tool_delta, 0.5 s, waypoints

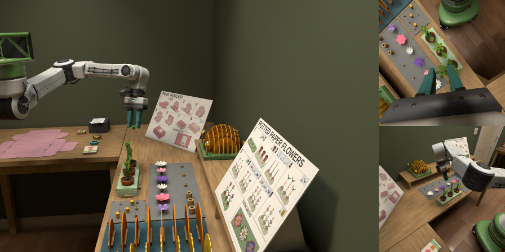R -249 424 1426, -10 95 -31, -92 2 38, 31. Base. Camera 1445, 0 29 96, 100 1 0

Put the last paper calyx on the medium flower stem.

R452532521505513488499 B500500500
